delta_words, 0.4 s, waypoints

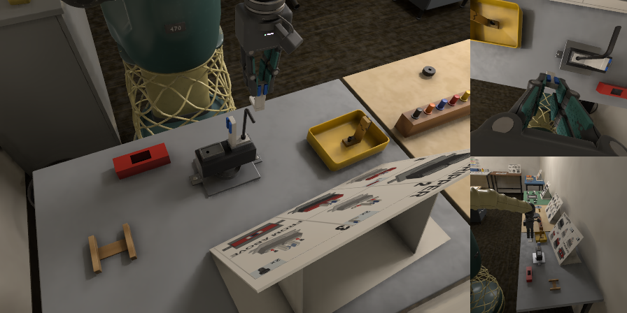R 46 428 489, 0 100 0, -95 0 -31, 19. Camera 601, 0 81 58, 100 0 0

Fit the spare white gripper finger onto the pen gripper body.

R left 45 up 3 near 9 ccw 27 close 19
